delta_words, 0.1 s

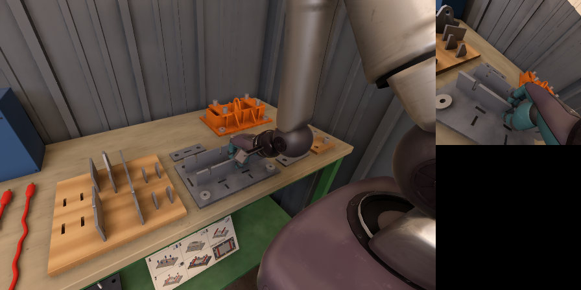R 59 389 472, -12 97 21, -50 -24 83, 1, tips 15 39 124, 23 55 125, 6 54 125, -10 43 56, -22 42 51. Base. Camera 434, 0 56 83, 100 -1 0

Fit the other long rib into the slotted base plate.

R down 1 near 1 tipaway 0 close 1t502520492i498490496m499490495r500500500l500500500 B500500500
